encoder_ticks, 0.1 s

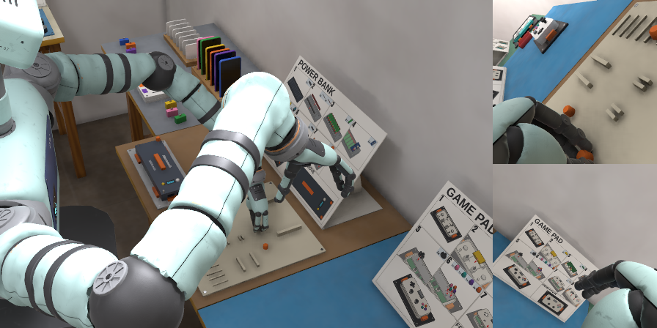R joints 112 80 -77 110 -120 95 -151, 478 -223 489, 0 0 -100, 100 0 0, 81, tips 13 -10 103, 18 89 104, 3 89 105. L joints 71 43 -106 63 -37 36 82, 514 179 13, 0 0 -100, -21 98 0, 5, tips 12 -31 105, 20 -48 106, 5 -49 105. Torso joints 314. Base. Camera 217 -818 1064, 20 75 -63, 97 -24 2
3320,2957,1175,3304,687,3128,325,81,13,-10,103,18,89,104,3,89,105,2854,2543,845,2770,1633,2461,2984,5,12,-31,105,20,-48,106,5,-49,105,314,0,0,2048

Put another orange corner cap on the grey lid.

3320,2957,1175,3304,687,3128,325,81,13,-10,103,18,89,104,3,89,105,2854,2542,845,2769,1633,2462,2984,0,13,-42,101,19,-43,104,5,-44,104,314,0,0,2048
